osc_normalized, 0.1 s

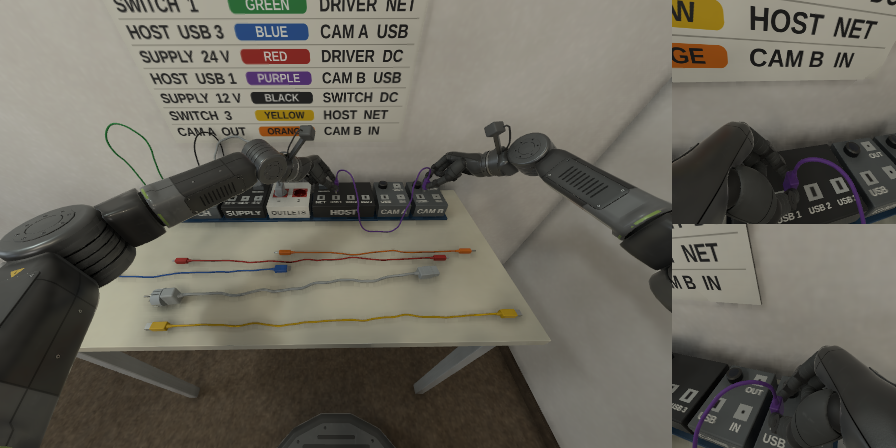R 695 -260 108, 0 66 -75, 100 2 2, 4, tips 15 34 124, 15 61 126, 7 45 64, -11 43 57, -22 42 51. L 691 5 104, 3 -69 -73, -100 -4 -1, 4, tips 14 -34 124, 15 -62 125, 7 -45 63, -10 -43 56, -22 -42 51. Base. Head 0 35. Camera 167 -1 465, 71 0 -70, 0 -100 0

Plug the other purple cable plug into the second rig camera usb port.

[0.001, 0.000, -0.009, 0.000, 0.000, 0.000, 1.00, 0.000, 0.000, 0.000, 0.000, 0.000, 0.000, 0.000, -0.003, 0.007, 0.000, 0.000, 0.000, 0.000, 0.000, 0.000, 0.000, 0.000, -0.009, 0.000, 0.000, 0.000, 1.00, 0.000, 0.000, 0.000, 0.000, 0.000, 0.000, 0.000, 0.000, 0.000, 0.002, 0.004, 0.009, 0.004, 0.006, 0.006, 0.000, 0.000, 0.000, 0.000, 0.000]
